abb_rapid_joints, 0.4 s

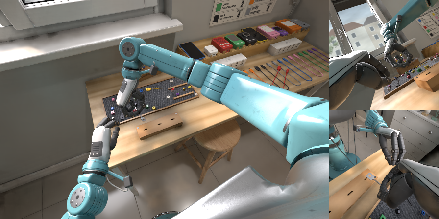R joints 70 18 -56 65 84 -97 -50, 504 -117 52, -30 -25 -92, -14 97 -22, 0, tips 18 39 107, 19 52 108, 7 45 65. L joints 12 16 -46 109 -59 -21 80, 485 -26 59, 64 -49 -59, -60 15 -78, 2, tips 15 -38 124, 21 -55 125, 4 -56 125. Torso joints 228. Base. Camera 166 -36 523, 52 -29 -80, -49 -87 0
T_ROB_R: MoveAbsJ [70.4,18.1,-56.2,64.8,83.6,-97.4,-50.2], vmax, fine, tool0;
T_ROB_R: g_MoveTo 0.0;
T_ROB_R: Set_thumb [17.8,38.9,106.6];
T_ROB_R: Set_index [19.1,51.6,108.3];
T_ROB_R: Set_middle [6.9,44.7,64.8];
T_ROB_L: MoveAbsJ [11.9,15.7,-45.8,108.9,-58.8,-21.1,80.4], vmax, fine, tool0;
T_ROB_L: g_MoveTo 2.3;
T_ROB_L: Set_thumb [14.9,-38.2,124.2];
T_ROB_L: Set_index [21.0,-55.3,125.3];
T_ROB_L: Set_middle [4.2,-55.6,125.4];
Set_torso [228.1];
Set_base [0.0,0.0,0.0];

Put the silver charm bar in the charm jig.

T_ROB_R: MoveAbsJ [68.1,24.6,-55.6,83.6,78.8,-93.6,-41.1], vmax, fine, tool0;
T_ROB_R: Set_thumb [18.4,43.0,104.6];
T_ROB_R: Set_index [19.8,47.6,105.9];
T_ROB_R: Set_middle [6.9,44.8,64.6];
T_ROB_L: Set_thumb [14.6,-38.5,124.3];
T_ROB_L: Set_index [21.0,-55.5,125.4];
T_ROB_L: Set_middle [4.3,-55.9,124.9];
Set_base [0.1,-0.2,0.0];
